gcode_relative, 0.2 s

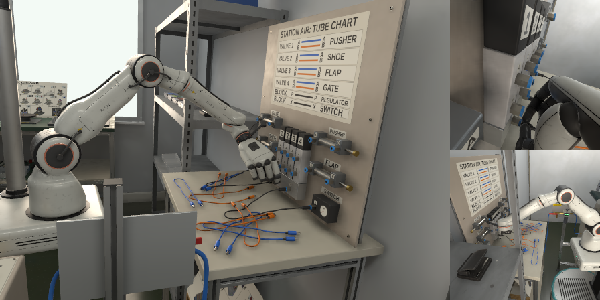R 787 -83 910, 38 -15 -91, -15 -98 10, 0, tips 23 54 154, 26 78 156, 9 64 89, -14 62 79, -31 59 72. Base. Camera 74 -988 1311, 46 85 -24, 88 -46 8

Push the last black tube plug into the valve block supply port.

G91 G1 X-4.9 Y0.8 Z0.8 A0.0 B0.0 C0.0 S0.3
M100 (base) 0.4 0.0 0.0
